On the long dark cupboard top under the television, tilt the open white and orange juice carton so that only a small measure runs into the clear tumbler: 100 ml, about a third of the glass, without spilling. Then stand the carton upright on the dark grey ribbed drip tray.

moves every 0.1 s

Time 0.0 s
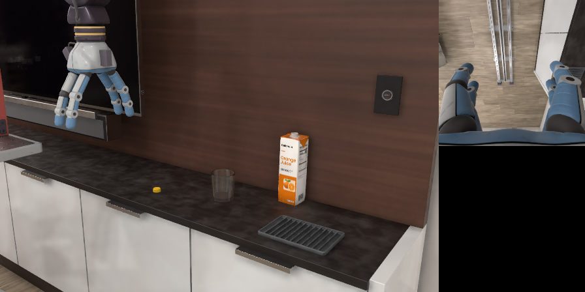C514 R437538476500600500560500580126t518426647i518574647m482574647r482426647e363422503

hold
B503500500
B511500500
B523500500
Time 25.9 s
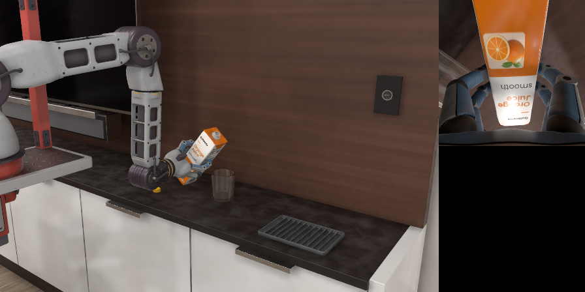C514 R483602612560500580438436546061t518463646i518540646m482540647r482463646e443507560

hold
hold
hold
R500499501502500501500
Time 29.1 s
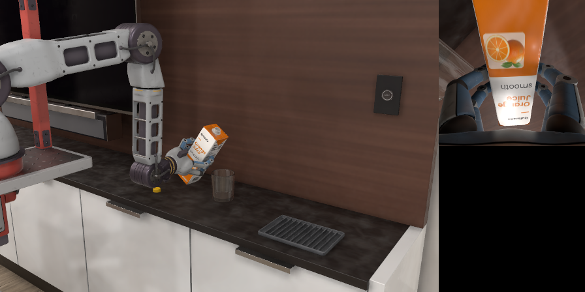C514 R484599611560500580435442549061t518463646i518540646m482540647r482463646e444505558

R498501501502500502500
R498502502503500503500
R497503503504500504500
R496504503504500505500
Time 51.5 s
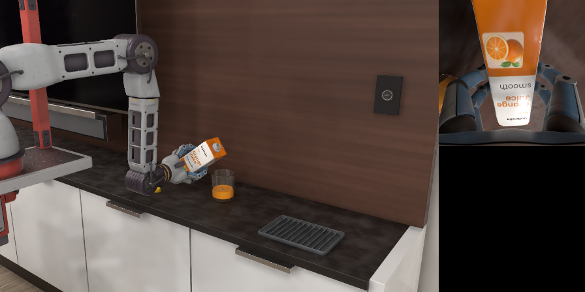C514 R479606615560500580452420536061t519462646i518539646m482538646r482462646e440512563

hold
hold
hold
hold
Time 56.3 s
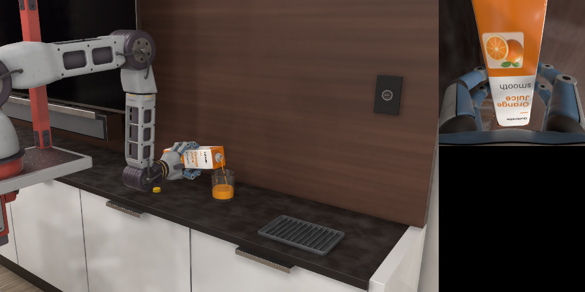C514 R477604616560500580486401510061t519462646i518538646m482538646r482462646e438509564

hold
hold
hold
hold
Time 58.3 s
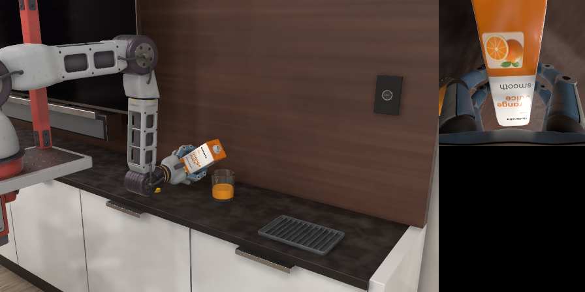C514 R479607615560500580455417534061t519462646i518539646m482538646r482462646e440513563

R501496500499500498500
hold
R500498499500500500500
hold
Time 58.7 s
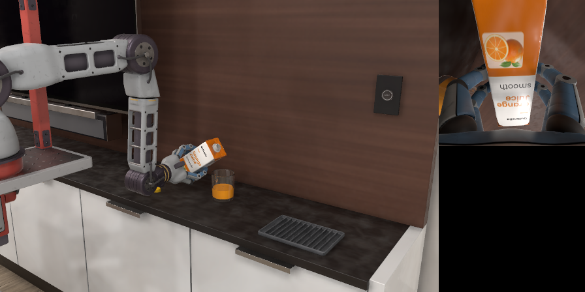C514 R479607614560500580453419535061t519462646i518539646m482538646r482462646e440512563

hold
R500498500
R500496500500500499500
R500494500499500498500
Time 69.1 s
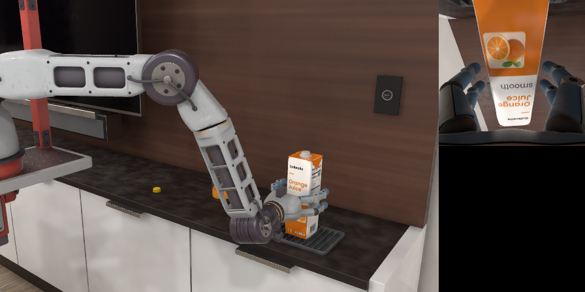C514 R557602530560500580420500560105t519439647i518560647m482561647r482439647e476518480

hold
hold
hold
hold
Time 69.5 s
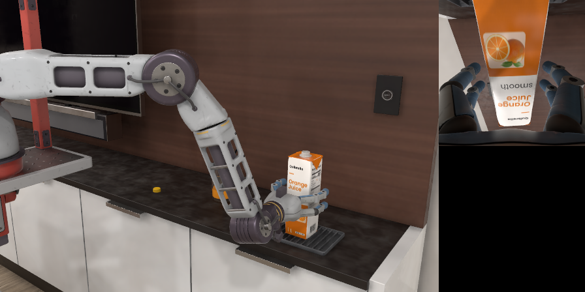C514 R557602530560500580420500560105t519439647i518560647m482561647r482439647e476518480

R499500499i500501500
R497500497t500496500i500505500m500504500r500496500
R495500493t500493500i500508500m500508500r500492500
R493499490t500490500i500510500m500510500r500490500
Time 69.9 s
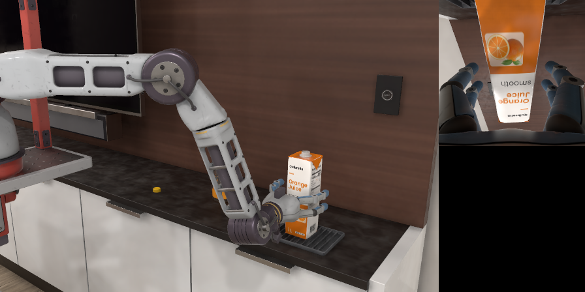C514 R556602528560500580420500560114t519435647i518565647m482565647r482435647e476517479

R491497487i500509500m500509500r500491500
R488496484t500494500
R485495480m500502500
R483494478
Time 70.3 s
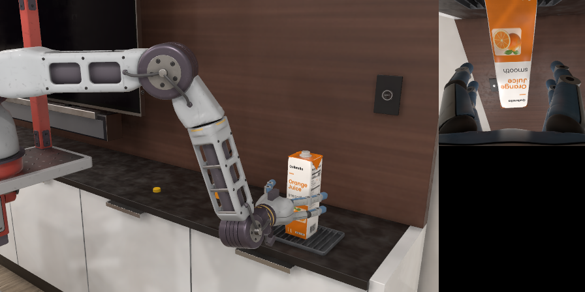C514 R551600522560500580420500560126t519426647i518574647m482574647r482426647e476514474

R482491477
R482490476
R482486476
R483485477
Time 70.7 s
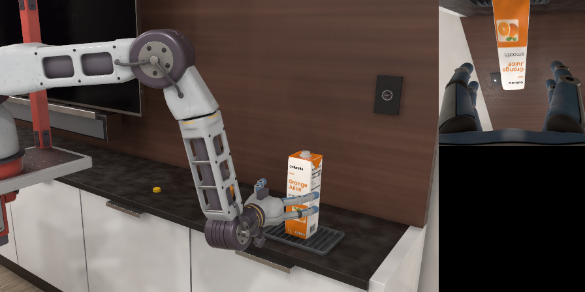C514 R543595511560500580420500560126t519426647i518574647m482574647r482426647e474507467

R484483478
R485483480
R488483483
R490485486
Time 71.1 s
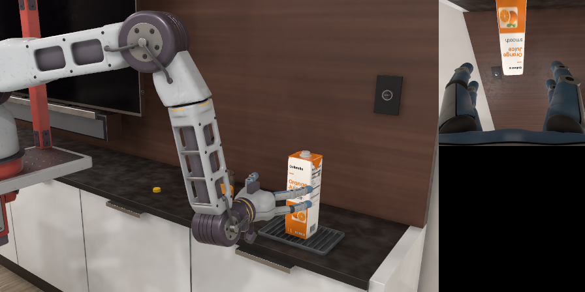C514 R537588503560500580420500560126t519426647i518574647m482574647r482426647e471499460

R492487489
R493490492
R496493495
R497496497
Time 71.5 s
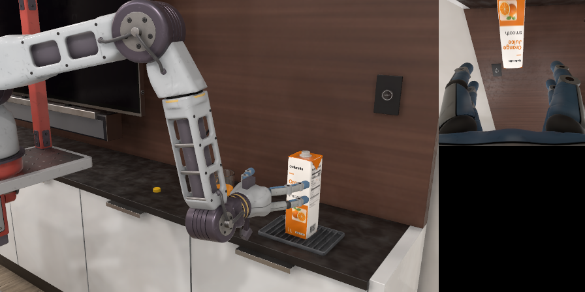C514 R535585500560500580420500560126t519426647i518574647m482574647r482426647e470495457

R499498499
hold
hold
R500500500
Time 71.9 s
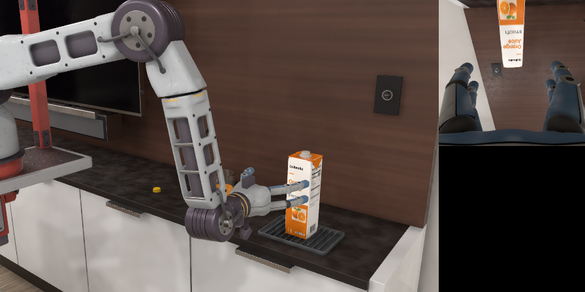C514 R534584500560500580420500560126t519426647i518574647m482574647r482426647e469495457

hold
hold
hold
hold
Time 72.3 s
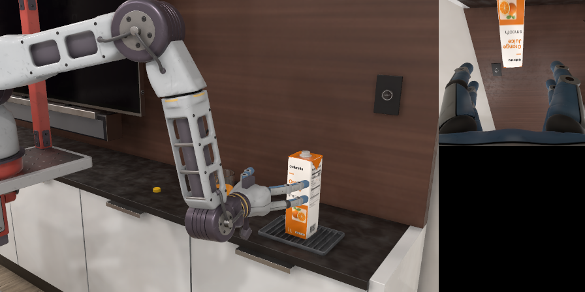C514 R534584500560500580420500560126t519426647i518574647m482574647r482426647e469495457

hold
hold
hold
hold
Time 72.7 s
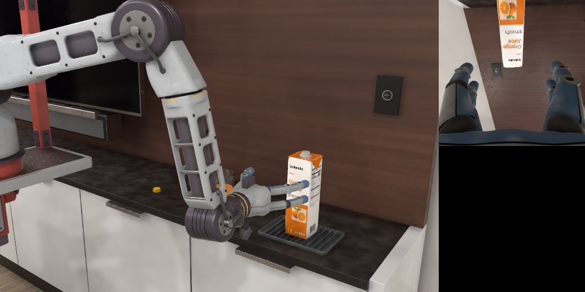C514 R534584500560500580420500560126t519426647i518574647m482574647r482426647e469495457

hold
hold
hold
hold
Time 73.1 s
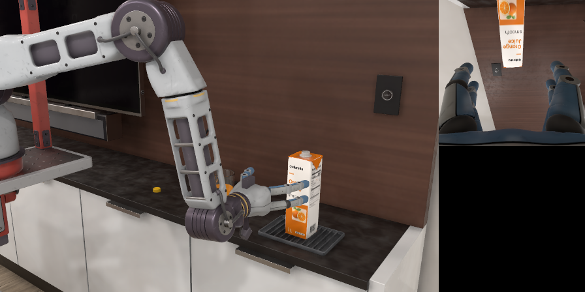C514 R534584500560500580420500560126t519426647i518574647m482574647r482426647e469495457

done
